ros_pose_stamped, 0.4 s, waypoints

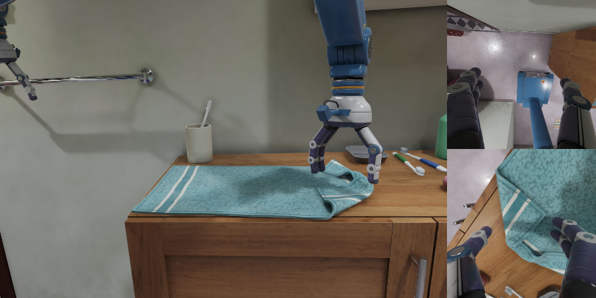R 470 -621 57, -10 3 -99, 71 71 -5, 100, tips 0 -59 146, 12 58 147, -12 58 146. L 659 225 220, 0 0 -100, 0 -100 0, 126, tips 0 75 145, 12 -74 147, -12 -74 147. Camera -153 -452 267, 96 11 -25, 10 -99 -5
right_pose: {position: {x: 0.4696, y: -0.6215, z: 0.0569}, orientation: {x: -0.383, y: -0.922, z: 0.005, w: 0.050}}
right_gripper: {position: 0.0998}
right_thumb: {thumb_x: 0.0000, thumb_y: -0.0592, thumb_z: 0.1457}
right_index: {index_x: 0.0115, index_y: 0.0579, index_z: 0.1466}
right_middle: {middle_x: -0.0115, middle_y: 0.0575, middle_z: 0.1463}
left_pose: {position: {x: 0.6587, y: 0.2250, z: 0.2204}, orientation: {x: 1.000, y: -0.001, z: -0.001, w: 0.001}}
left_gripper: {position: 0.1261}
left_thumb: {thumb_x: 0.0000, thumb_y: 0.0752, thumb_z: 0.1454}
left_index: {index_x: 0.0115, index_y: -0.0741, index_z: 0.1465}
left_middle: {middle_x: -0.0115, middle_y: -0.0741, middle_z: 0.1465}

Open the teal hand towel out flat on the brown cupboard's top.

right_pose: {position: {x: 0.4703, y: -0.6221, z: 0.0568}, orientation: {x: -0.383, y: -0.922, z: 0.008, w: 0.050}}
right_gripper: {position: 0.0980}
right_thumb: {thumb_x: 0.0000, thumb_y: -0.0533, thumb_z: 0.1457}
right_index: {index_x: 0.0115, index_y: 0.0536, index_z: 0.1466}
right_middle: {middle_x: -0.0115, middle_y: 0.0612, middle_z: 0.1463}
left_pose: {position: {x: 0.6593, y: 0.2252, z: 0.2203}, orientation: {x: 1.000, y: -0.001, z: 0.000, w: 0.001}}
